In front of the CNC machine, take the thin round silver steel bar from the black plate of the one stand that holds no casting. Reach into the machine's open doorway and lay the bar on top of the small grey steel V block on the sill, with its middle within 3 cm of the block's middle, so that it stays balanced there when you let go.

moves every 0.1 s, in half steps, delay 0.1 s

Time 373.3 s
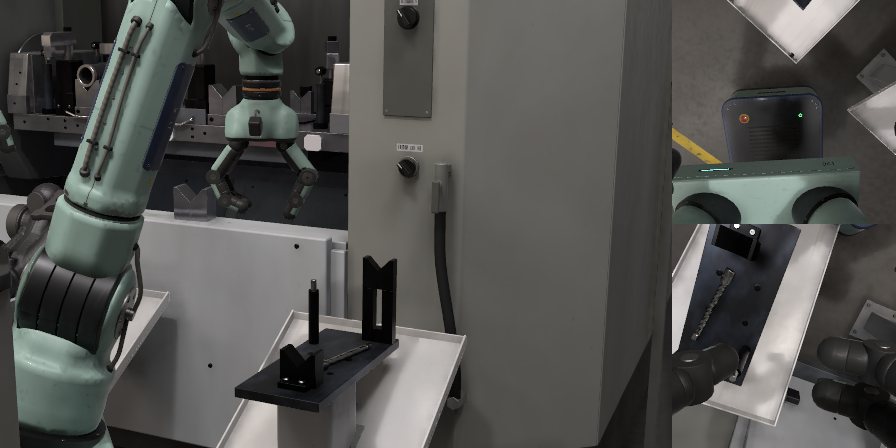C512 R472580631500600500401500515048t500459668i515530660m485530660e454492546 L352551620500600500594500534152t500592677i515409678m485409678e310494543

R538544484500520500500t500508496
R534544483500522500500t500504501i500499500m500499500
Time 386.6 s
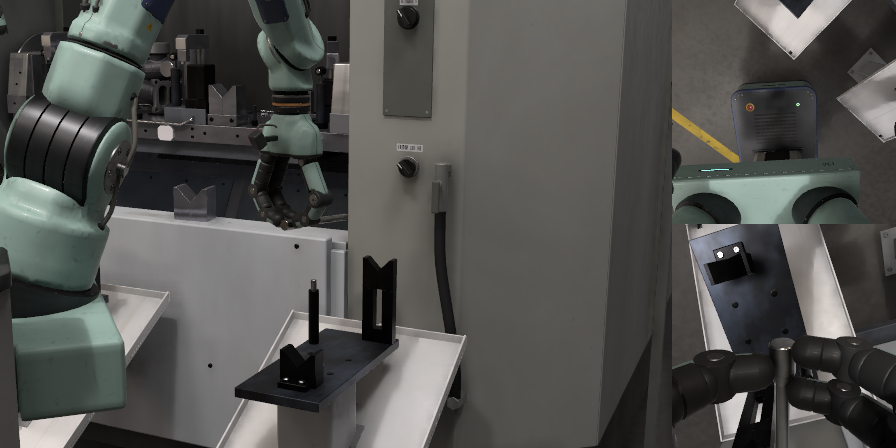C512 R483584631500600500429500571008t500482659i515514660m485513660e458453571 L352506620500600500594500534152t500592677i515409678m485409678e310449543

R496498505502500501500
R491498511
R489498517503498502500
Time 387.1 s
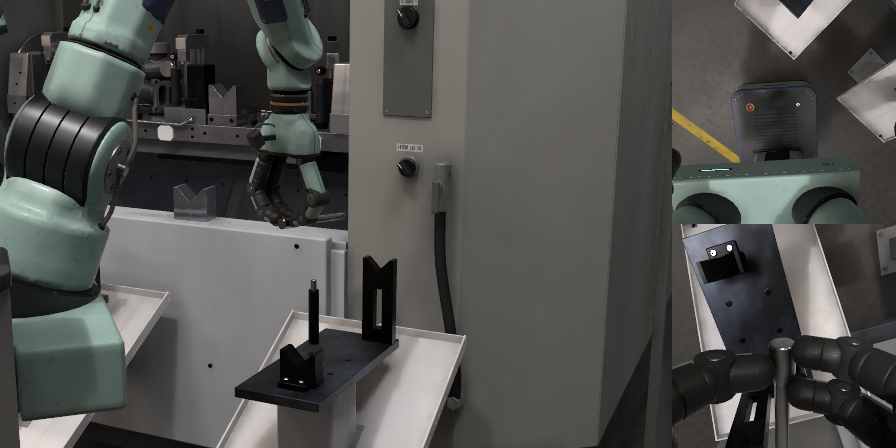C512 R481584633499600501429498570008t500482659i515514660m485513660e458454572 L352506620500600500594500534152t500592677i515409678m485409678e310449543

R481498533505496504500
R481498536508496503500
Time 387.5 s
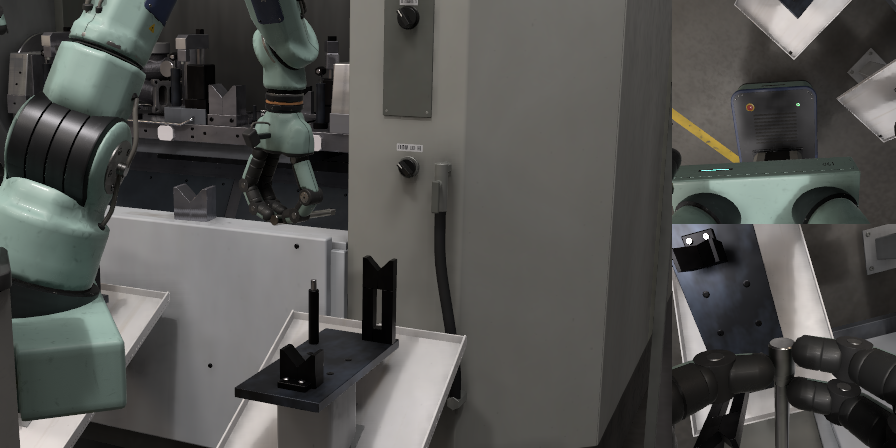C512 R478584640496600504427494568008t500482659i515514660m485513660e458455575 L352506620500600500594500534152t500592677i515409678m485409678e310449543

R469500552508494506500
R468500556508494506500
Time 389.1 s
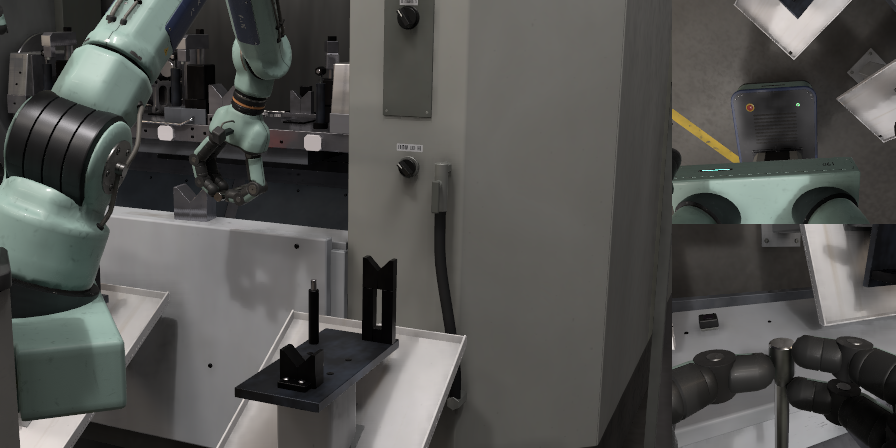C512 R448584696471592526419462544008t500482659i515514660m485513660e458472604 L352506620500600500594500534152t500592677i515409678m485409678e310449543

R465498569511494509500
R469500568511494509500
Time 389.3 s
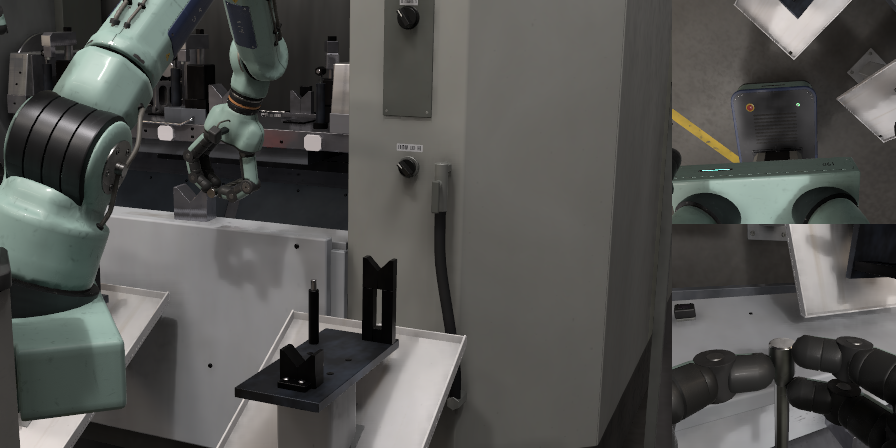C512 R444584704467590528419458540008t500482659i515514660m485513660e458476608 L352506620500600500594500534152t500592677i515409678m485409678e310449543

R466504568509492507500
R464506568511494506500
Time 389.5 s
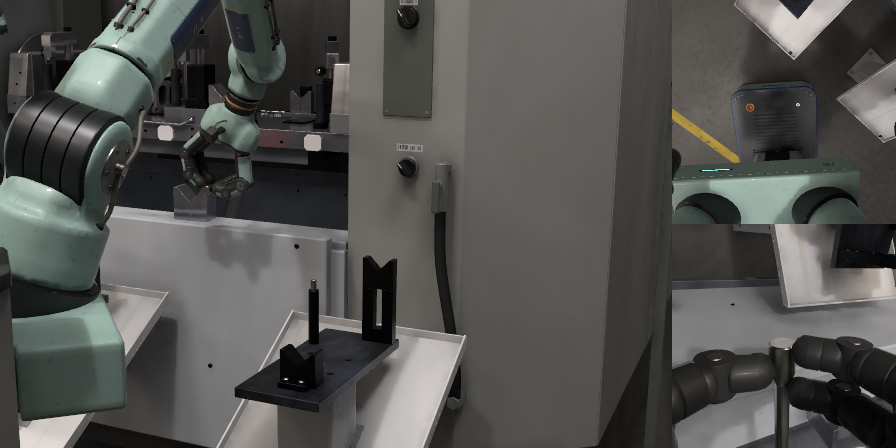C512 R440584711464588530419454537008t500482659i515514660m485513660e458480612 L352506620500600500594500534152t500592677i515409678m485409678e310449543

R463506565511494506500
R467506561509494507500
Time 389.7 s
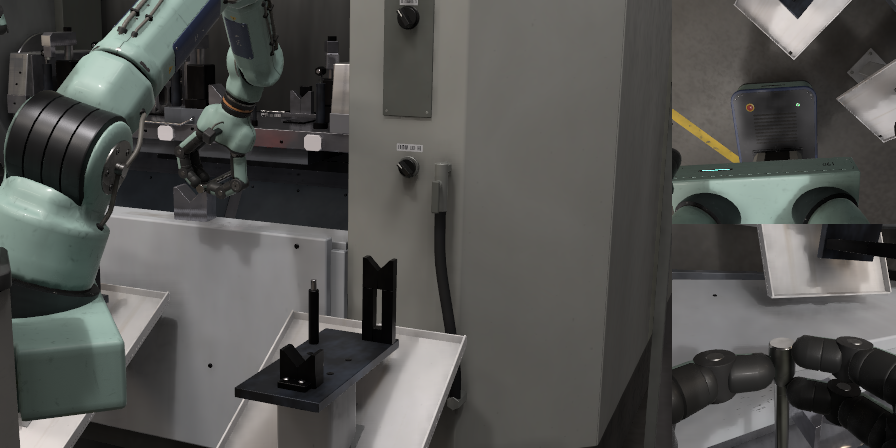C512 R437584718461586531419451533008t500482659i515514660m485513660e457486617 L352506620500600500594500534152t500592677i515409678m485409678e310449543

R470508558508494506500t500512494m500489493
R469512555508496506500
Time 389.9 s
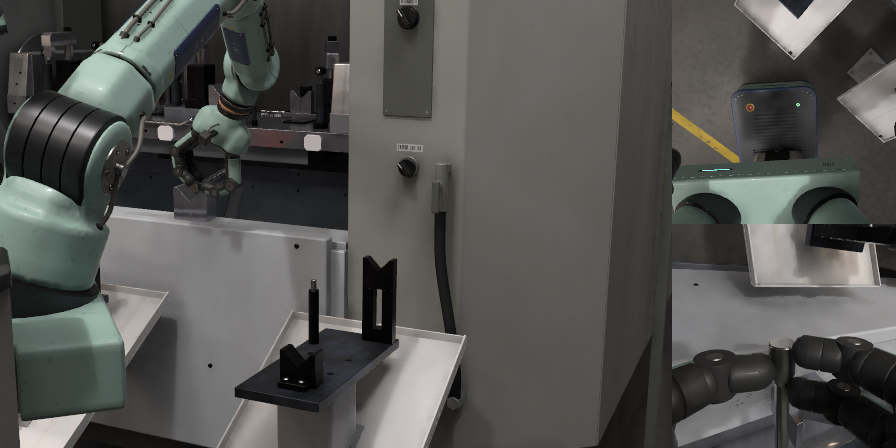C512 R433585725458585533420448530008t500482659i515514660m485513660e457491621 L352506620500600500594500534152t500592677i515409678m485409678e310449543

R470512553509496505500
R474510548508496503500
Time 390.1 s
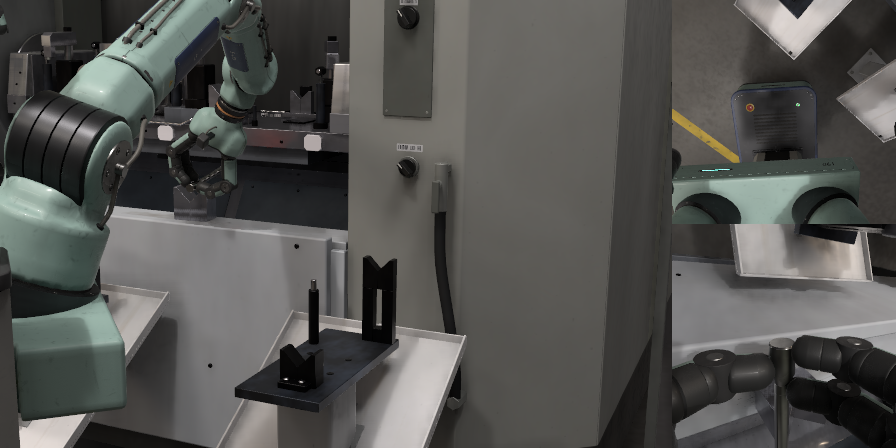C512 R430586731456583534420446527008t500482659i515514660m485513660e455496625 L352506620500600500594500534152t500592677i515409678m485409678e310449543

R480510545505498504500
R480510541505498504500
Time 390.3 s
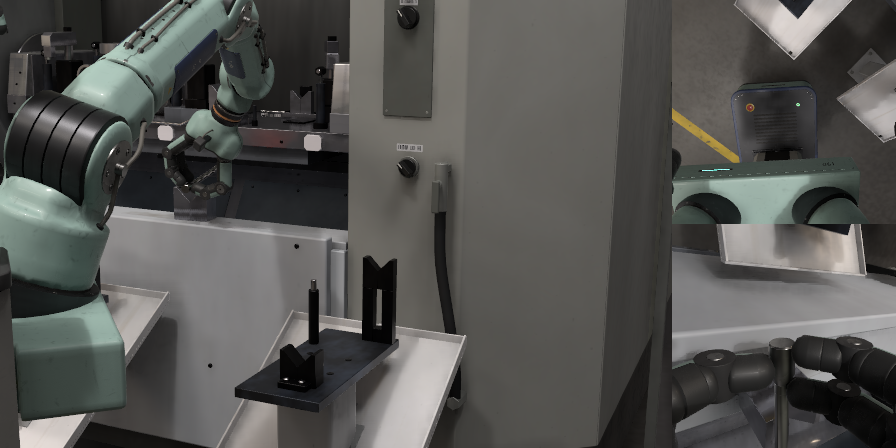C512 R427587736454582535420445524008t500482659i515514660m485513660e454502628 L352506620500600500594500534152t500592677i515409678m485409678e310449543

R481508536
R484504533
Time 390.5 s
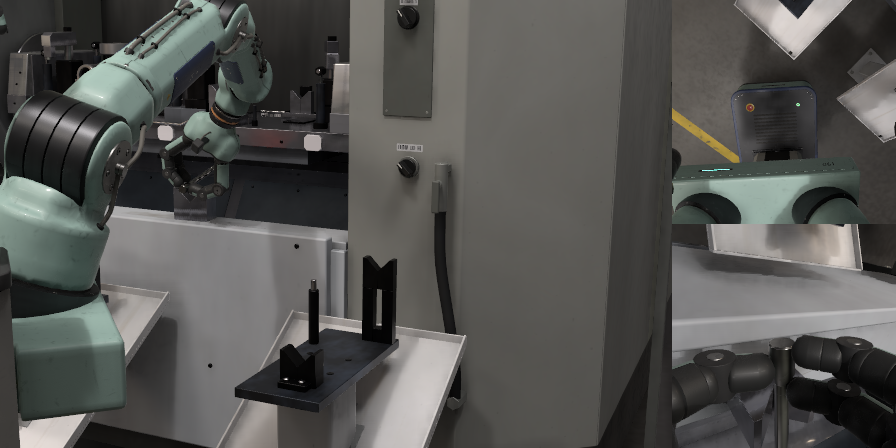C512 R425589741452581535421443523008t500482659i515514660m485513660e452507631 L352506620500600500594500534152t500592677i515409678m485409678e310449543

R486502527502500501500
R489504520
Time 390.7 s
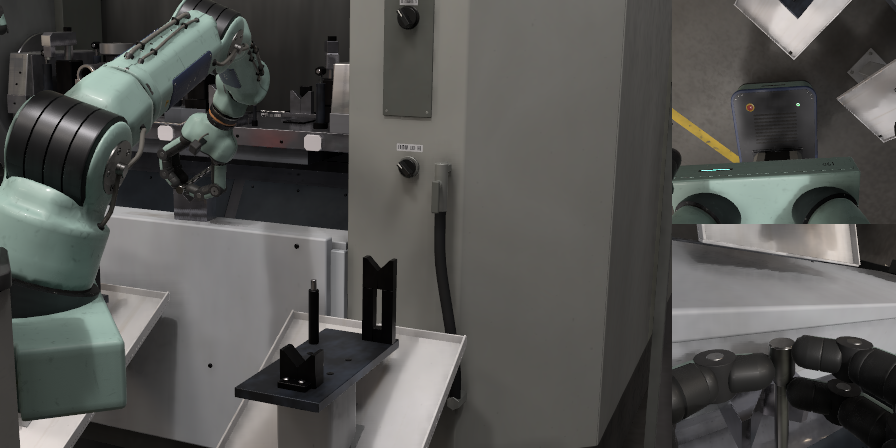C512 R423589744452580536421443523008t500482659i515514660m485513660e450512634 L352506620500600500594500534152t500592677i515409678m485409678e310449543

R493504512
R495502509
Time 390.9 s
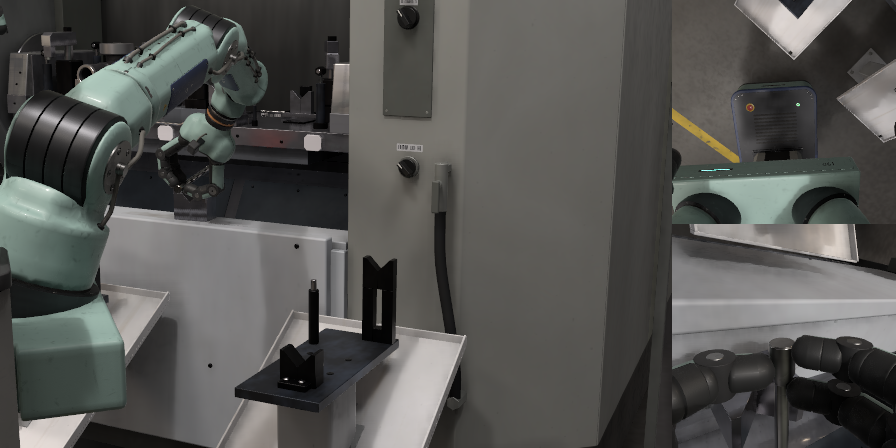C512 R422590747452580536421442522008t500482659i515514660m485513660e448515635 L352506620500600500594500534152t500592677i515409678m485409678e310449543

hold
hold
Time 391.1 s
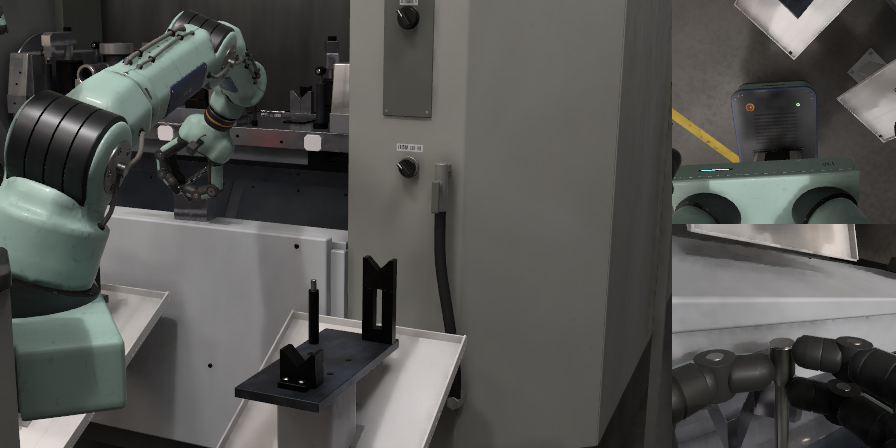C512 R421590748452580536421442522008t500482659i515514660m485513660e447517636 L352506620500600500594500534152t500592677i515409678m485409678e310449543

hold
hold
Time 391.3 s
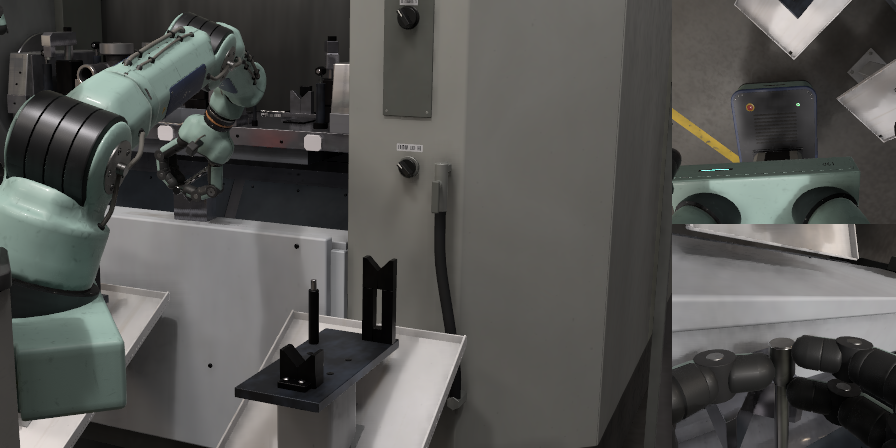C512 R421590748452580536421442522008t500482659i515514660m485513660e447517636 L352506620500600500594500534152t500592677i515409678m485409678e310449543

hold
R500500500
R500502503
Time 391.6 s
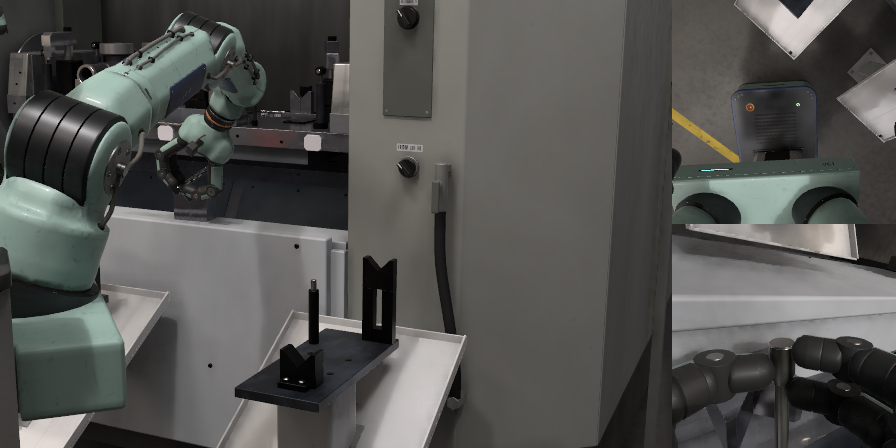C512 R421590748452580536421442522008t500482659i515514660m485513660e447517636 L352506620500600500594500534152t500592677i515409678m485409678e310449543

R501506506
R499510507
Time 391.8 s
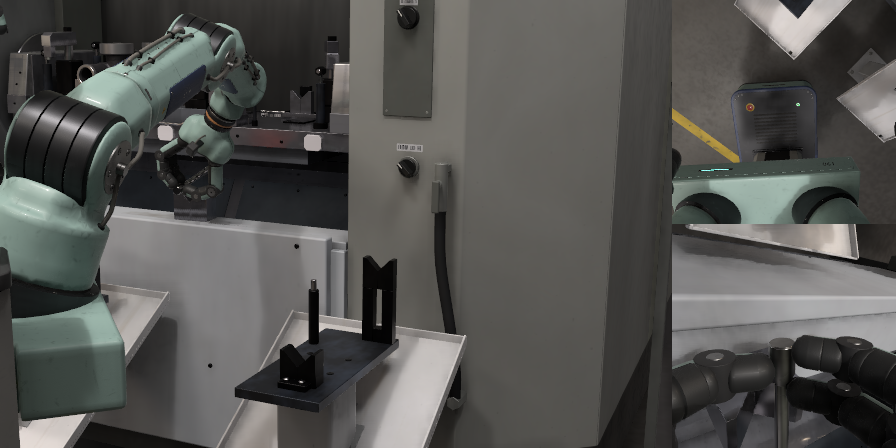C512 R422591748452580536421442522008t500482659i515514660m485513660e447517636 L352506620500600500594500534152t500592677i515409678m485409678e310449543

R499512507
R501516506
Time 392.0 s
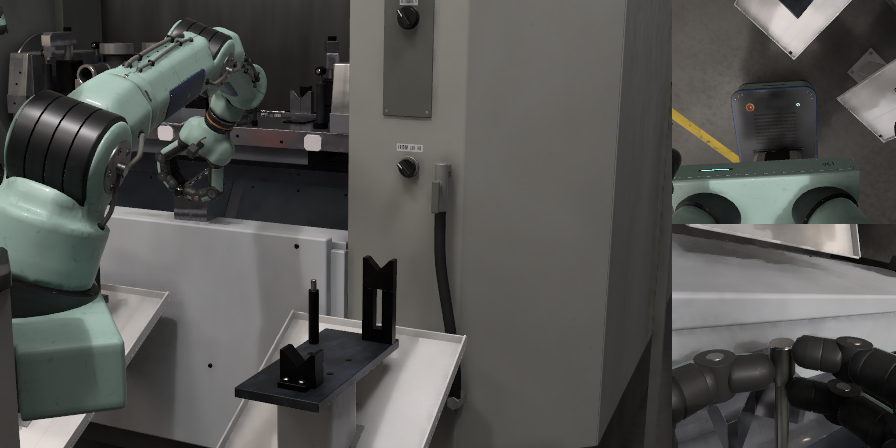C512 R421592749452580536422442522008t500482659i515514660m485513660e446519637 L352506620500600500594500534152t500592677i515409678m485409678e310449543

R502516507
R502516507
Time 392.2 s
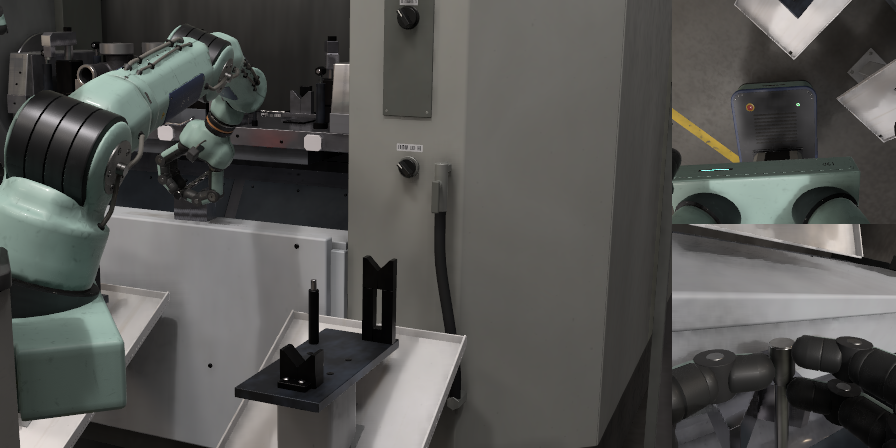C512 R422594750452580536421442522008t500482659i515514660m485513660e446522637 L352506620500600500594500534152t500592677i515409678m485409678e310449543

R501514506
R502512504
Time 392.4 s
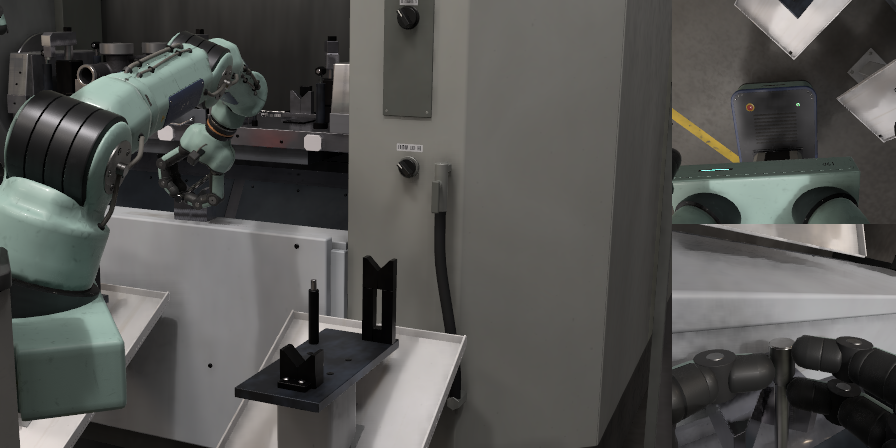C512 R422595750452580536421442522008t500482659i515514660m485513660e445524638 L352506620500600500594500534152t500592677i515409678m485409678e310449543

R502510501
R502508501
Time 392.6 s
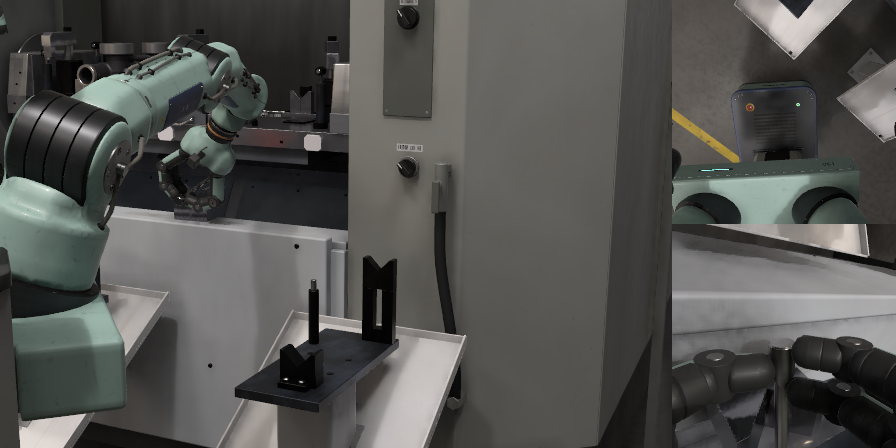C512 R422597751452580536421442522008t500482659i515514660m485513660e445526639 L352506620500600500594500534152t500592677i515409678m485409678e310449543

R502504501
hold
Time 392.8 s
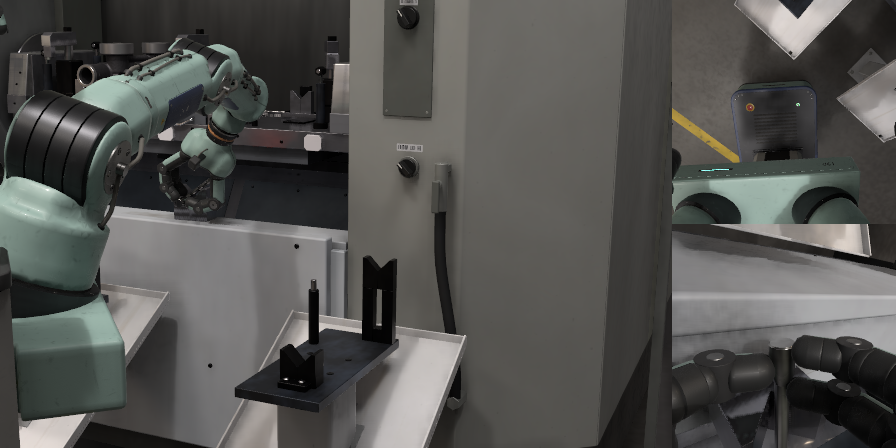C512 R422598751452580536421442522008t500482659i515514660m485513660e445527639 L352506620500600500594500534152t500592677i515409678m485409678e310449543

R500500500
R499502502
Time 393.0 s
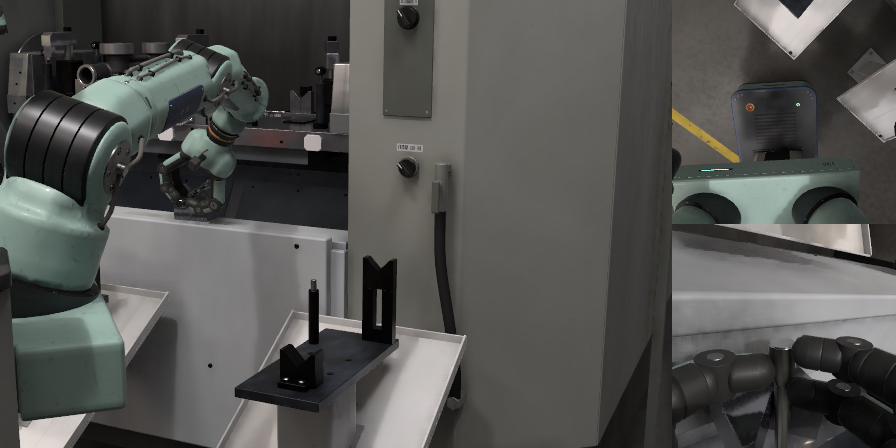C512 R422598751452580536421442522008t500482659i515514660m485513660e445527639 L352506620500600500594500534152t500592677i515409678m485409678e310449543

hold
hold
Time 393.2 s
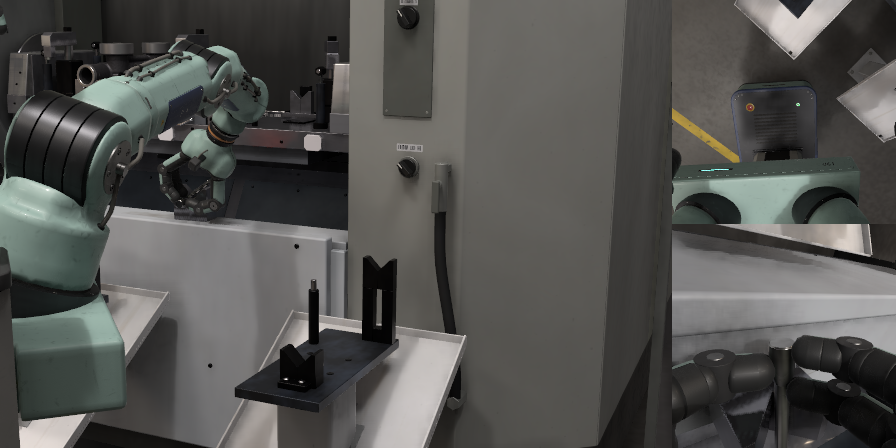C512 R422598751452580536422442522008t500482659i515514660m485513660e445528639 L352506620500600500594500534152t500592677i515409678m485409678e310449543

hold
R501500498
R501502498
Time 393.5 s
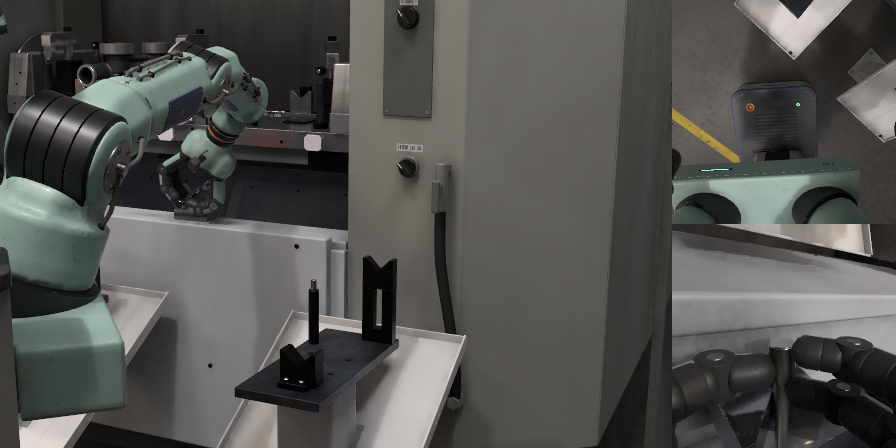C512 R422598751452580536421442522008t500482659i515514660m485513660e445528639 L352506620500600500594500534152t500592677i515409678m485409678e310449543

hold
R500500500
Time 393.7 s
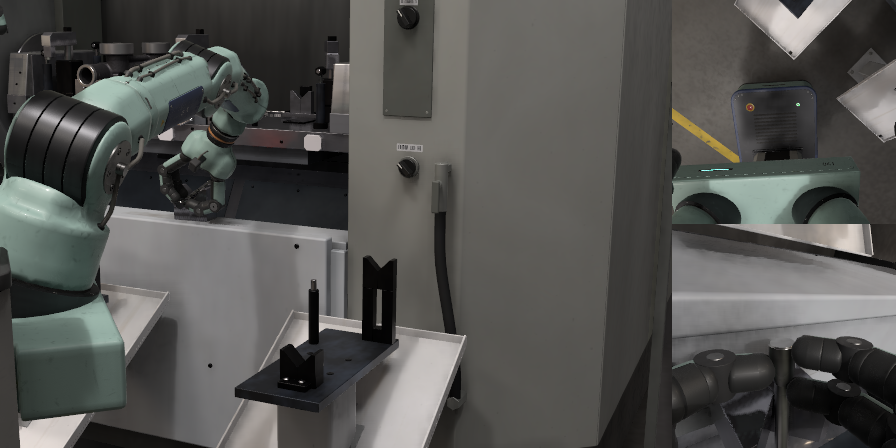C512 R422598751452580536421442522008t500482659i515514660m485513660e445528639 L352506620500600500594500534152t500592677i515409678m485409678e310449543

R500500500
hold
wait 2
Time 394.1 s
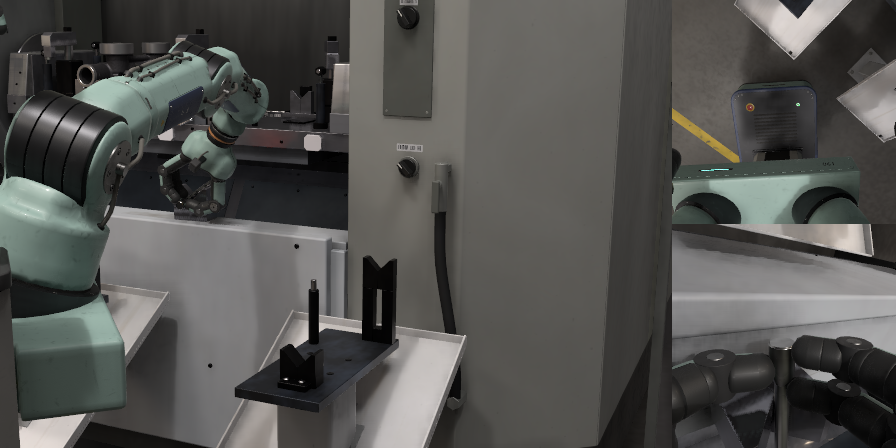C512 R422599751452580536421442522008t500482659i515514660m485513660e445528639 L352506620500600500594500534152t500592677i515409678m485409678e310449543

Rt500506497i500495498m500494497
Rt500500501i500499500m500499500
Rt500499500i500501500m500501500
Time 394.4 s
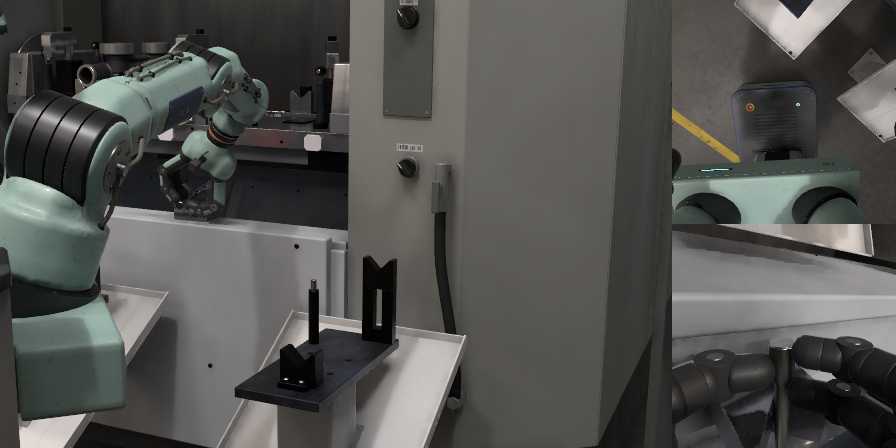C512 R422599751452580536421442522009t500482659i515514660m485513660e445528639 L352506620500600500594500534152t500592677i515409678m485409678e310449543

hold
Rt500499499i500501499m500502499
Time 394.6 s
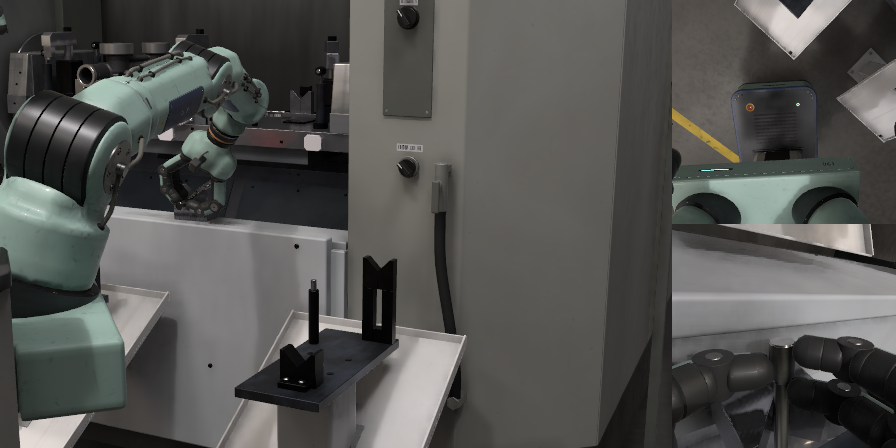C512 R422598751452580536421442522011t500481660i515515660m485513660e445528639 L352506620500600500594500534152t500592677i515409678m485409678e310449543

Ri500501500m500502500
Rt500495500i500505500m500506500
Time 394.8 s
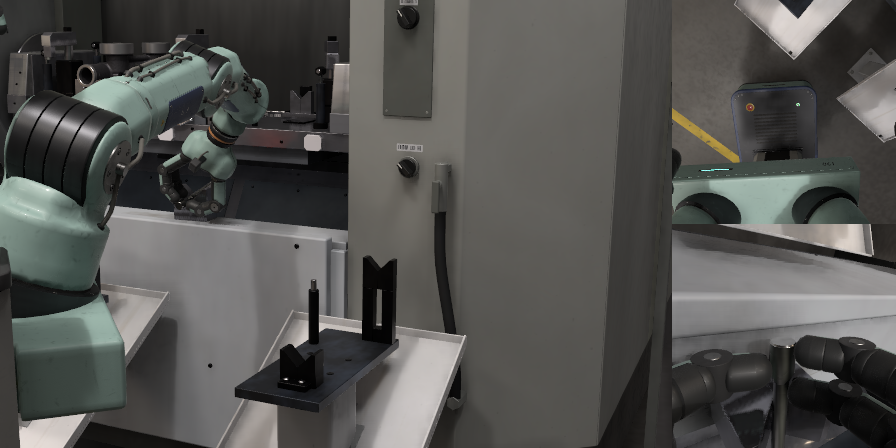C512 R422598751452580536421442522012t500480659i515516660m485514660e445528639 L352506620500600500594500534152t500592677i515409678m485409678e310449543

Rt500491501i500510500m500510500
Rt500490500i500512500m500512500
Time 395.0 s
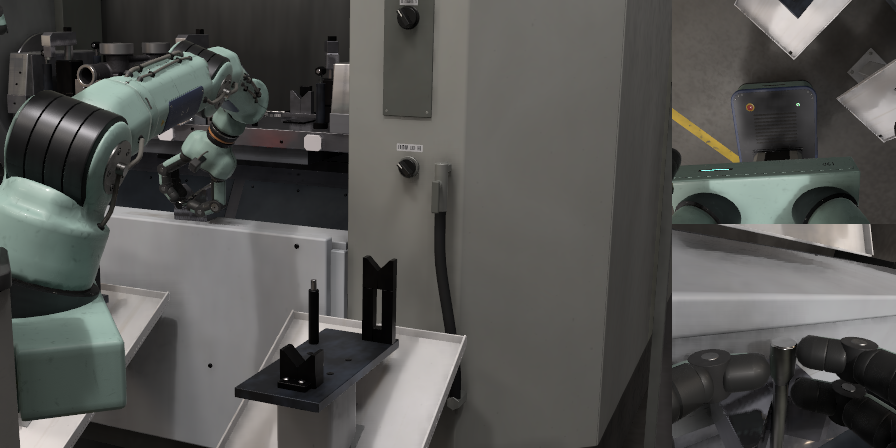C512 R422598751452580536421442522017t500478659i515518660m485517660e445528639 L352506620500600500594500534152t500592677i515409678m485409678e310449543

Rt500490500i500511500m500512500
Rt500495500
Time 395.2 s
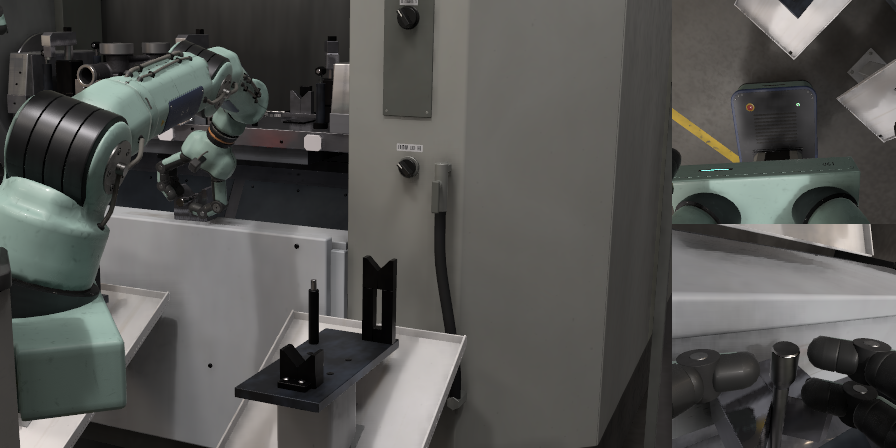C512 R422599751452580536421442522031t500471659i515526660m485525660e445528639 L352506620500600500594500534152t500592677i515409678m485409678e310449543

Ri500503500
Rt500500499
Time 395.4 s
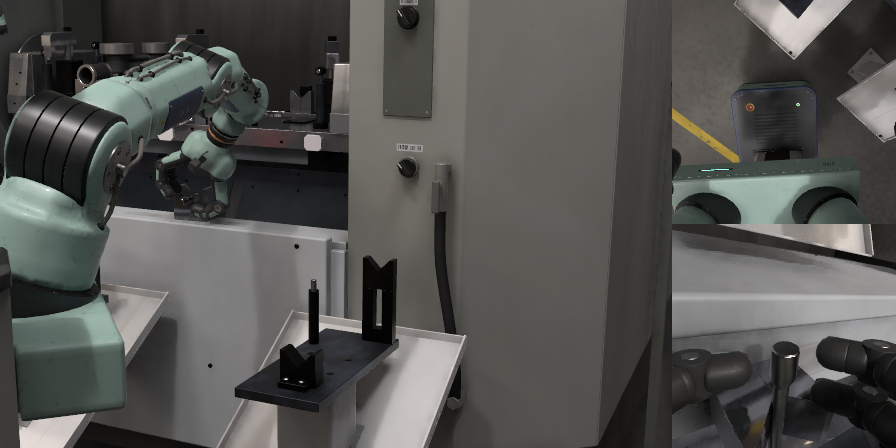C512 R422599751452580536421442522040t500468659i515530660m485530660e445528639 L352506620500600500594500534152t500592677i515409678m485409678e310449543

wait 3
R502496497
R503492492
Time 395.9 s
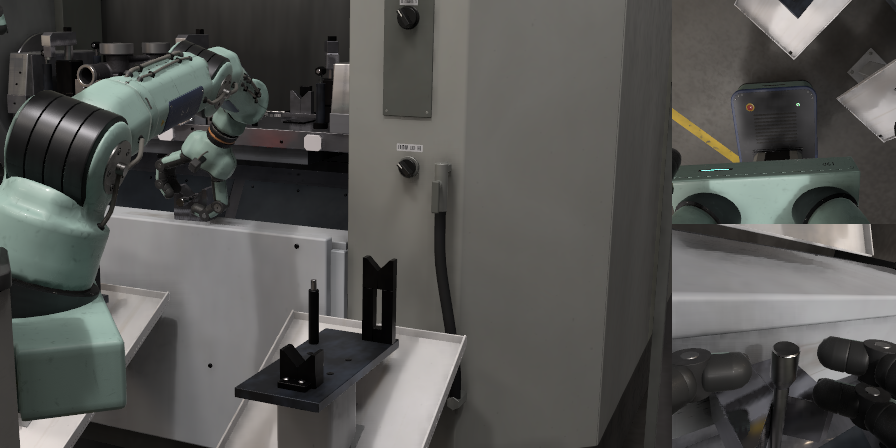C512 R422599751452580536421442522040t500468658i515530660m485531660e445528639 L352506620500600500594500534152t500592677i515409678m485409678e310449543

R507486485
R509478476
